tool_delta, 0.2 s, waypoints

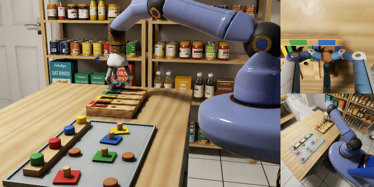R -96 336 1300, 0 100 0, 66 0 75, 25, tips 0 -23 132, 17 9 132, -17 9 132. Base. Camera 384, 0 27 96, 100 0 0

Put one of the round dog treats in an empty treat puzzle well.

R500500505500500500485t500506496i488495493m510493493 B500500500
